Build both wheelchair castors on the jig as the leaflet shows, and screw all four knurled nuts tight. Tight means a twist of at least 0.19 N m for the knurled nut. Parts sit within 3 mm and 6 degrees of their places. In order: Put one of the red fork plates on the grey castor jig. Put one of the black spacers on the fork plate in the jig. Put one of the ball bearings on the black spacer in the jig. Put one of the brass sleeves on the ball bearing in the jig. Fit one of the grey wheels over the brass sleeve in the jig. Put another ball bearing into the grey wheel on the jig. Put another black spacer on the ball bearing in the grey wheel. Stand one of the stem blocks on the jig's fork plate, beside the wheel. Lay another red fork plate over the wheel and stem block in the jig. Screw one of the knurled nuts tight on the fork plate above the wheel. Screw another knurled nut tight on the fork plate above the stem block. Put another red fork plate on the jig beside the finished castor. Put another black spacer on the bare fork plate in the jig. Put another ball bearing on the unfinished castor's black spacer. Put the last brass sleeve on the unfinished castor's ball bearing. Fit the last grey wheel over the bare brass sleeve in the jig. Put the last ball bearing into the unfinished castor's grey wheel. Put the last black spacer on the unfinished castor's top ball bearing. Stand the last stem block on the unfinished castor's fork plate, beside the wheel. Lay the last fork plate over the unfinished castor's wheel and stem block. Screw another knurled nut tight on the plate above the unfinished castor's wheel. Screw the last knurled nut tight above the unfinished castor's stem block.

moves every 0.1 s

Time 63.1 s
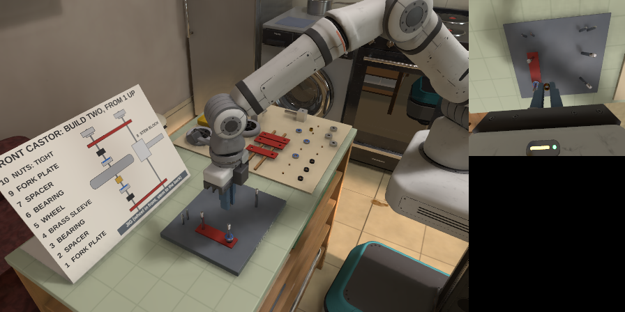C537 R498641389501600501551499586011e576540416

R502507473
R501505483
R500502492
hold
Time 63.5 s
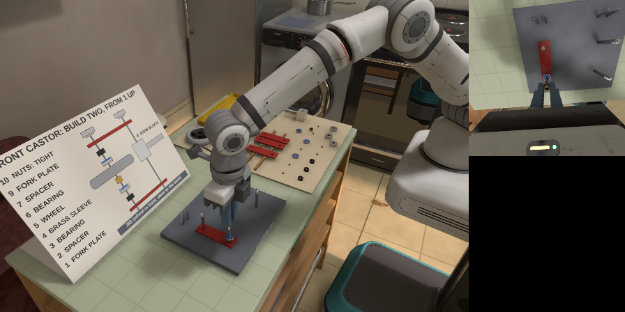C537 R498643381501600500551499586011e576543412

hold
hold
hold
hold
hold
R500500501
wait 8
R501502499
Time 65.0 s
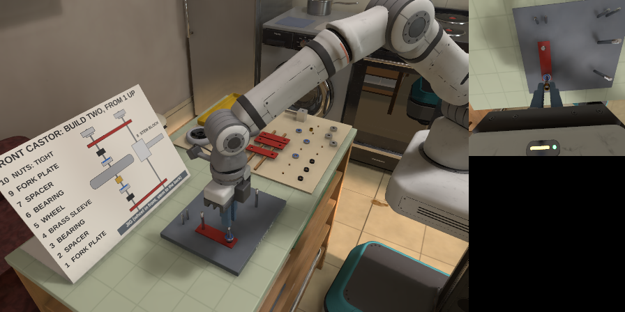C537 R498643381501600500551500586011e576543412

R501504499
R501505499
R500505500
R500505500
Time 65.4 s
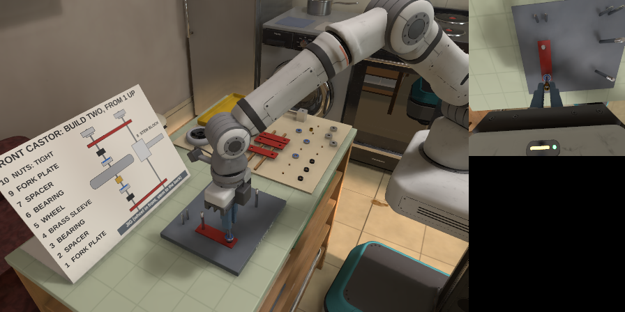C537 R498644381500600500551500586011e575544411

R501505500
hold
R501502500500500500500
hold
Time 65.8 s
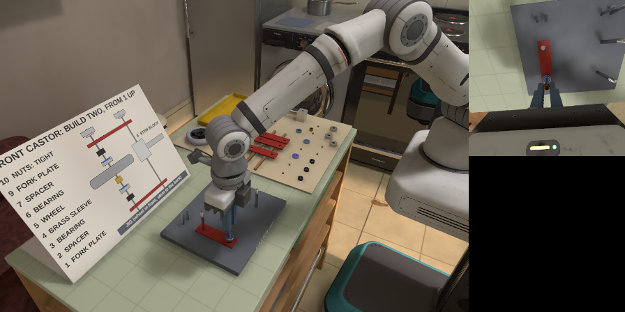C537 R498646381500600500551500586011e575544411

hold
R501503499
R501509499
R501515499
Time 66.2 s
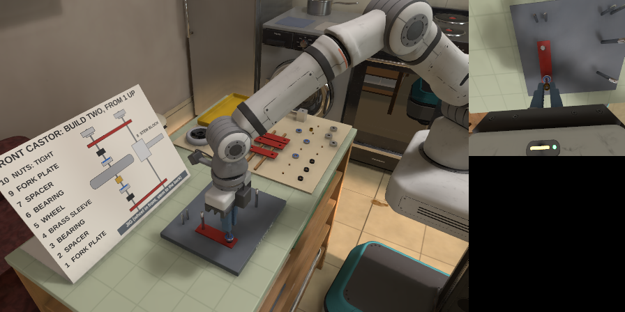C537 R498647381500600500551500586011e575545411

R501518499
R501517499
R501513499
R501509499
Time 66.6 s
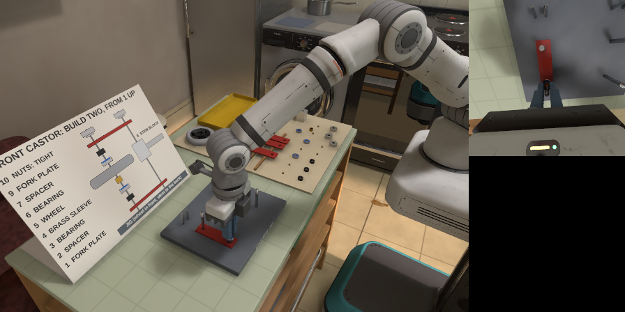C537 R498654381500600501551499586011e573548410

hold
hold
hold
R500500500
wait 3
R500500500500500500514
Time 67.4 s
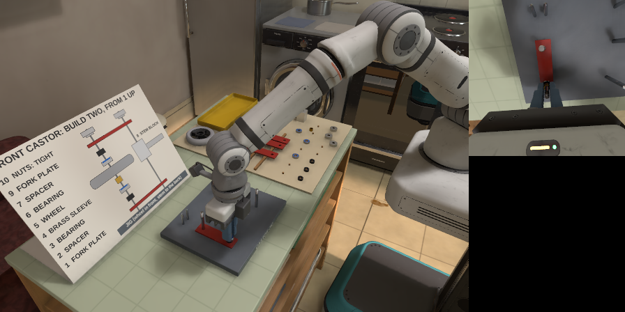C537 R498655381500600500551500586011e572548410

hold
hold
R500499500
R500498500
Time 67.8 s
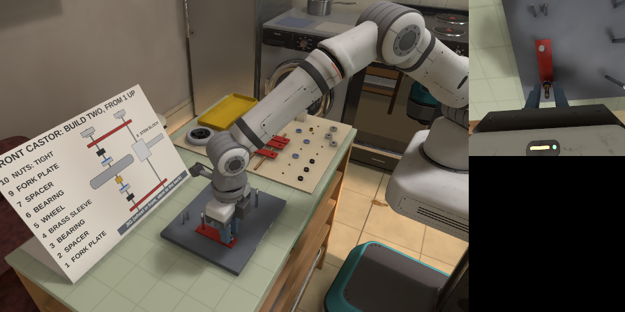C537 R498655381500600500551500586025e572548410

R501488500
R501474500
R502465509500502500500
R503466521500504500500
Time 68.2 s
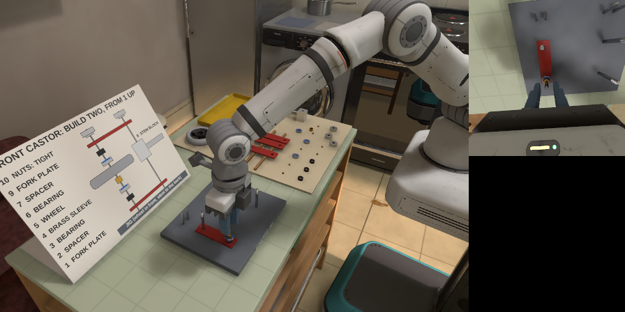C537 R499646382500600500552500586025e575544412

R504477536500506500500
R506488545500507500500
R507496551500507500500
R506498553500507500500
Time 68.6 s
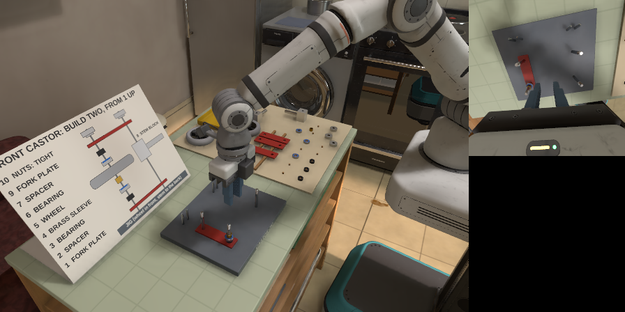C537 R501640399500600500559500581025e579535421

R506500555500508500500
R507501557501508499500
R507500557501508499500
R506498556500508500500
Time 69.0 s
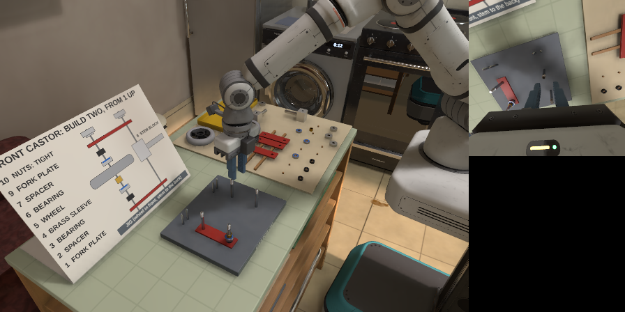C537 R503640422501600500568499574025e581531432

R505499556500508500500
R506501556500508500540
R506504554501508500540
R506505553501508500540
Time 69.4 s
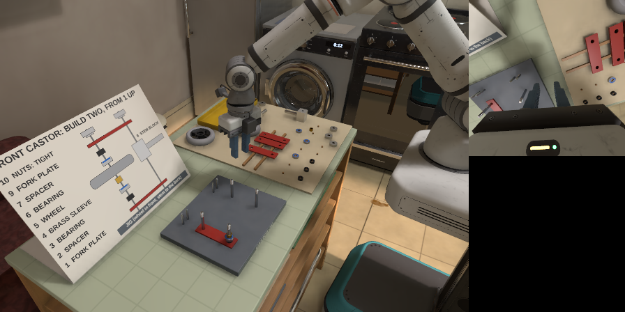C537 R505640444500600500576500565033e582529443

R505506552501508500540
R505507553500508500540
R505508553500508500540
R505507553500509500540
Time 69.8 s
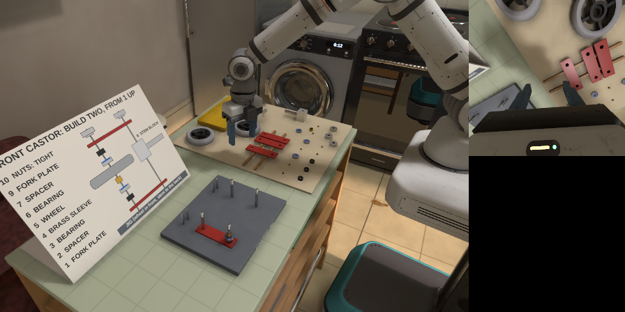C537 R507643466500600500583500556069e582530454

R505506553501508500540
R505506554501508500532
R506507554500508500500
R506508554500508500500
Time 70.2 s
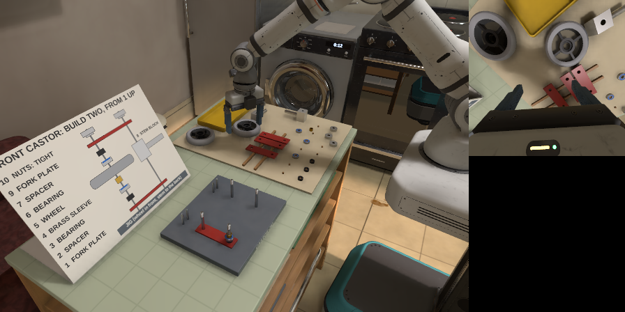C537 R509646488500600500589500546105e581534465

R505509548501506500500
R505511540501503500500
R504510529
R502507520
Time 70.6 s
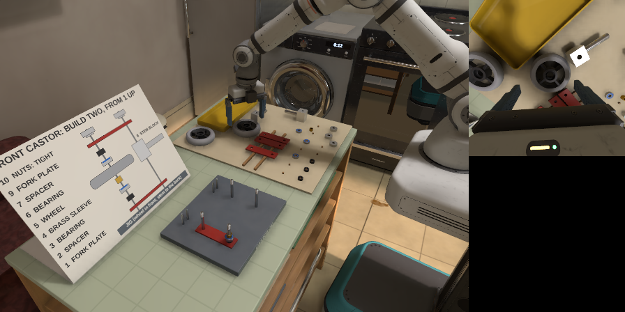C537 R511650505500600500591500541110e580538474

R501504509
R501501503
hold
R500499500
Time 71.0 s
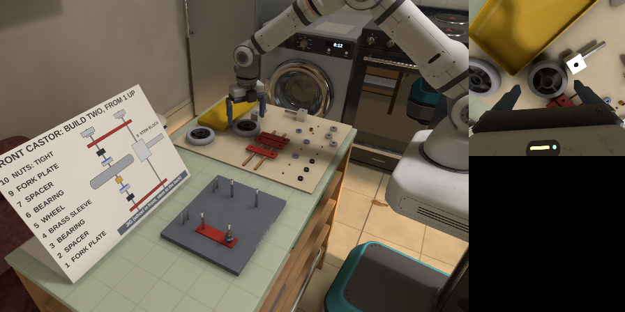C537 R511651507500600500591500541110e580539475

hold
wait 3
R500503500
R501509500
R502515500
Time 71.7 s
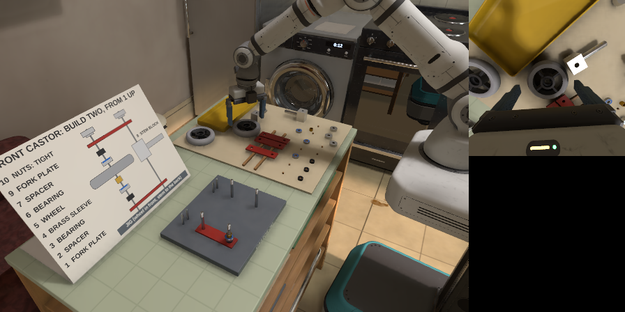C537 R511652507500600500591500541110e580540475

R502516500
R501515500
R500514500
R500511500500500500479
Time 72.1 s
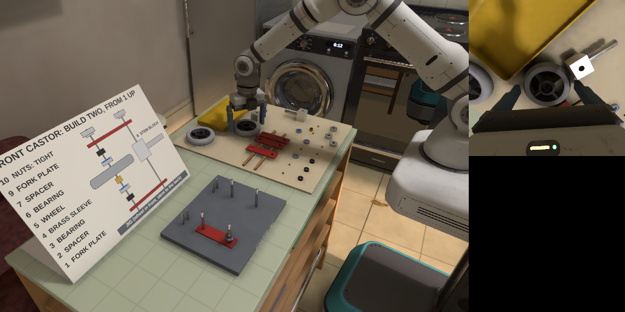C537 R511659507500600500591500541110e578543476

R500506500
hold
hold
hold
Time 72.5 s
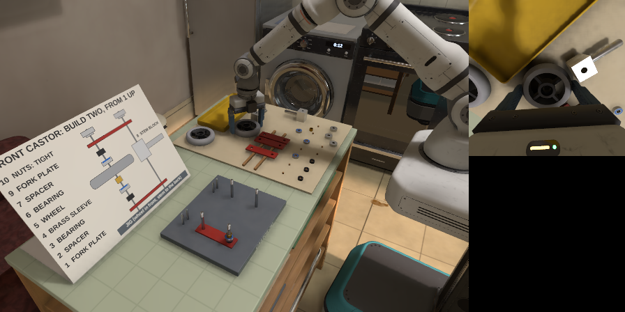C537 R511660507500600500591500541099e577544477

hold
hold
hold
R501487500500499500500
R501474499500498500500
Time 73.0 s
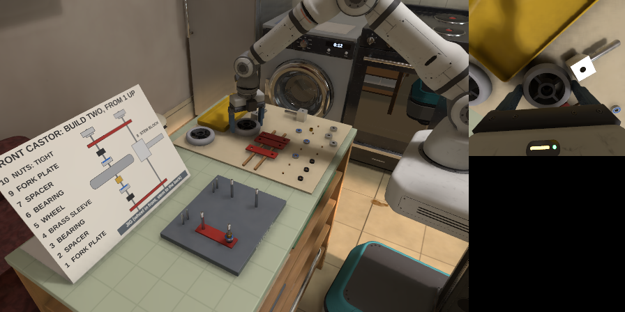C537 R511658507500600500591500542098e578543476

R500459494500496500500
R500453486500494500500
R498457473500492500500
R497469460500491500500
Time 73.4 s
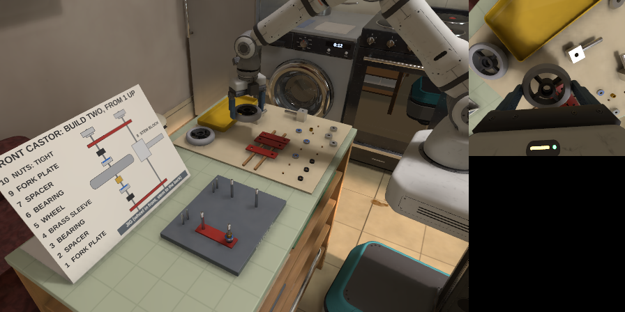C537 R511641500500600500586500550098e584534471

R494484450500491500500
R493494446500492499500
R492498445500492499500
R492499444499493500500
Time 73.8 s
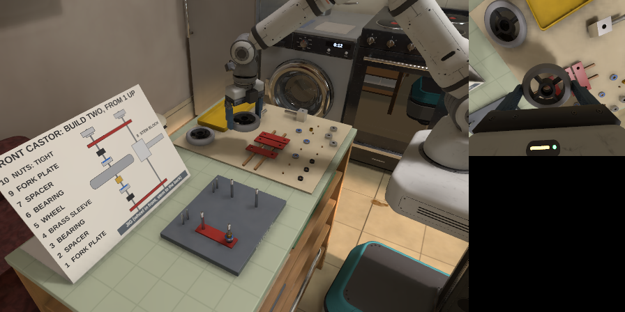C537 R508638478501600501580499560098e584529460

R492499444499493500500
R494499445499493500500
R494499445500493500500
R494499444500493501500
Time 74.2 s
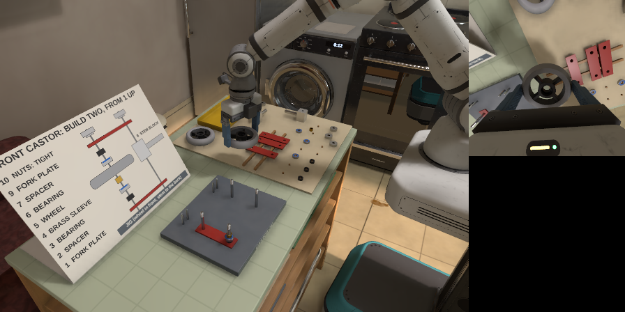C537 R506638455501600501574499567098e583528449

R493499443500493500500
R493499443499493500500
R492499443499493500500
R492499443500493500500
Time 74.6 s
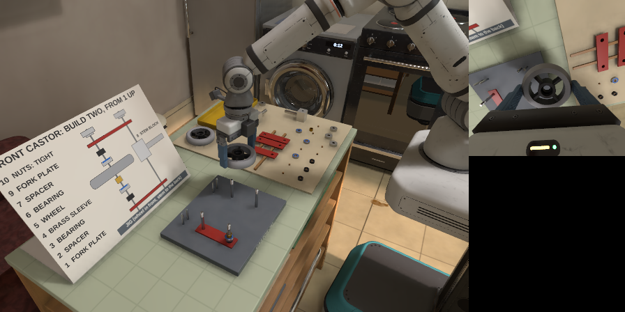C537 R503638432500600500567499574098e582529438

R492498443500493500500
R494499444500493500500
R495499444499492500500
R496501444499492500500
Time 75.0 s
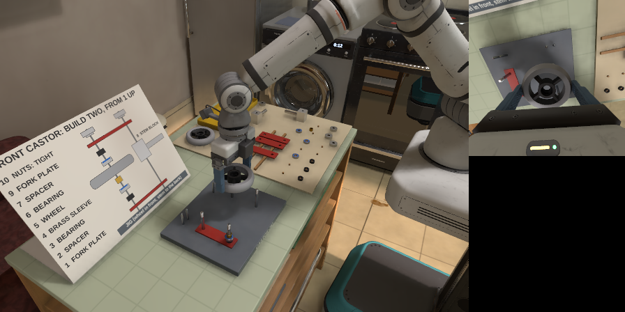C537 R501638409501600501558499581098e580533427

R495501445499493500500
R496502447500494500500
R495505451500495501500
R495509458
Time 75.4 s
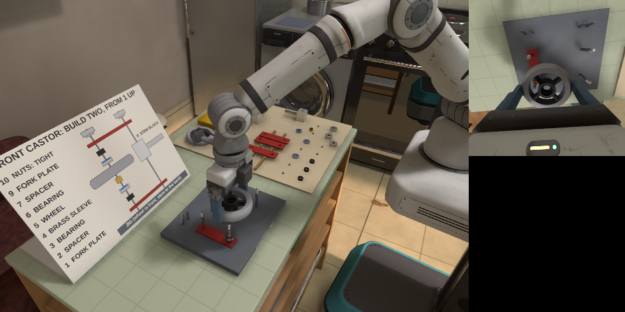C537 R499639388500600501552499586098e578538416

R496508470499498500500
R498505481
R500502491
hold
